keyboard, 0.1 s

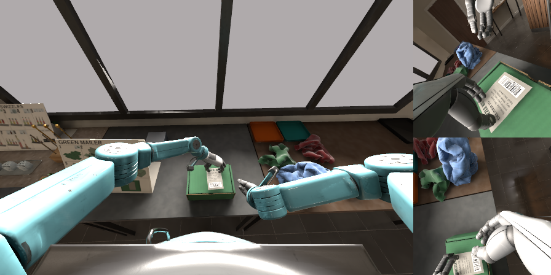R 143 551 229, -40 54 74, 51 80 -31, 16, tips 15 32 124, 21 63 126, 4 62 125. L 40 653 346, 1 100 1, -100 1 1, 41, tips 16 -19 124, 21 -75 125, 4 -75 125. Base. Head 0 49. Camera 1600, 0 75 66, 100 0 0

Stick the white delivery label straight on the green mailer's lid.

R> middle 0 1 0 L> z4
